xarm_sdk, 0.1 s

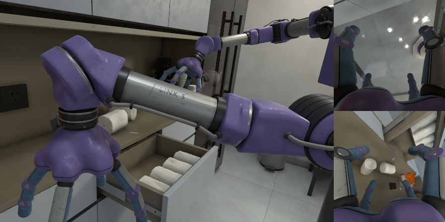R 568 -446 302, 46 36 -81, 24 83 51, 143, tips 0 -83 179, 80 0 179, 0 80 179, -80 0 179. L 736 259 212, 0 0 -100, 0 -100 0, 195, tips 0 110 179, 110 0 179, 0 -110 179, -110 0 179. Camera 591 604 535, 1 -95 -30, -100 -3 7
right.set_servo_cartesian([568.5, -445.5, 302.4, 148.0, 17.1, 153.3])
right.set_gripper_position(622)
right.move_thumb(0.0, -82.8, 178.7)
right.move_index(79.8, 0.0, 178.7)
right.move_middle(0.0, 79.8, 178.7)
right.move_ring(-79.8, 0.0, 178.7)
left.set_servo_cartesian([736.4, 258.7, 212.2, -179.9, -0.1, -0.1])
left.set_gripper_position(850)
left.move_thumb(0.0, 109.8, 178.8)
left.move_index(109.9, 0.0, 178.8)
left.move_middle(0.0, -109.9, 178.8)
left.move_ring(-109.9, 0.0, 178.8)

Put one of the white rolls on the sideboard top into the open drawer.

right.set_servo_cartesian([586.8, -439.3, 292.0, 139.0, 21.7, 149.3])
right.set_gripper_position(578)
right.move_thumb(0.0, -79.8, 178.7)
right.move_index(78.8, 0.0, 178.7)
right.move_middle(0.0, 78.8, 178.7)
right.move_ring(-78.8, 0.0, 178.7)
left.set_servo_cartesian([736.4, 258.5, 212.2, -179.9, -0.1, -0.1])
